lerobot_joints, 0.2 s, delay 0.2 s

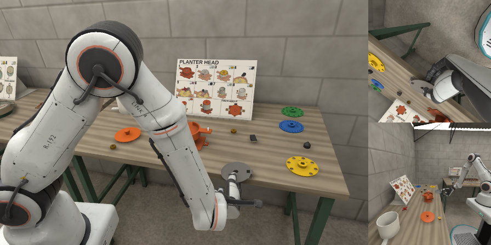R joints 79 36 128 87 54 -2, 374 -461 8, 98 -17 -4, -6 -9 -99, 22, tips 22 46 175, 33 89 177, 9 90 177, -14 57 92, -30 56 83. Torso joints 524. Base. Camera -239 -410 627, 84 15 -52, 13 -99 -7
{"j1.pos": 79.3, "j2.pos": 36.0, "j3.pos": 128.1, "j4.pos": 87.3, "j5.pos": 53.6, "j6.pos": -1.5, "grip.pos": 16, "thumb_x.pos": 21.7, "thumb_y.pos": 46.2, "thumb_z.pos": 174.8, "index_x.pos": 33.3, "index_y.pos": 89.1, "index_z.pos": 176.9, "middle_x.pos": 8.8, "middle_y.pos": 90.0, "middle_z.pos": 176.7, "ring_x.pos": -14.0, "ring_y.pos": 57.1, "ring_z.pos": 92.4, "little_x.pos": -30.2, "little_y.pos": 55.5, "little_z.pos": 83.4, "t1.pos": 523.5, "forward.pos": 0.0, "left.pos": 0.0, "turn_left.pos": 0.0}

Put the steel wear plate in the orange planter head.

{"j1.pos": 79.0, "j2.pos": 36.0, "j3.pos": 128.0, "j4.pos": 87.4, "j5.pos": 53.5, "j6.pos": -1.3, "grip.pos": 17, "thumb_x.pos": 20.8, "thumb_y.pos": 45.4, "thumb_z.pos": 176.5, "index_x.pos": 33.3, "index_y.pos": 89.1, "index_z.pos": 177.7, "middle_x.pos": 8.8, "middle_y.pos": 89.1, "middle_z.pos": 177.5, "ring_x.pos": -14.1, "ring_y.pos": 57.3, "ring_z.pos": 94.0, "little_x.pos": -30.4, "little_y.pos": 54.9, "little_z.pos": 84.8, "t1.pos": 523.5, "forward.pos": 0.0, "left.pos": 0.0, "turn_left.pos": 0.0}
